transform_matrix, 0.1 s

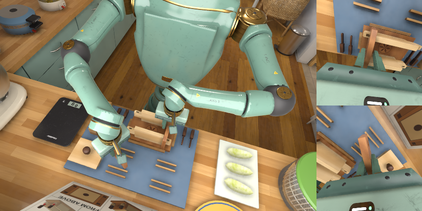R 543 -91 114, 0 0 -100, 86 -51 0, 14. L 383 66 113, 0 0 -100, 0 -100 0, 24. Base. Camera 755 74 758, -58 -9 -81, -28 96 9
right matrix: 0.506 0.863 -0.003 0.543 0.863 -0.506 0.000 -0.091 -0.002 -0.003 -1.000 0.114; gripper: 0.014
left matrix: 1.000 -0.002 -0.002 0.383 -0.002 -1.000 0.005 0.066 -0.003 -0.005 -1.000 0.113; gripper: 0.024
base: 0.000 0.000 0.000

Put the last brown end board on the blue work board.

right matrix: 0.370 0.929 -0.001 0.554 0.929 -0.370 0.001 -0.086 0.000 -0.001 -1.000 0.113; gripper: 0.000
left matrix: 1.000 -0.003 -0.001 0.383 -0.003 -1.000 0.004 0.067 -0.001 -0.004 -1.000 0.097
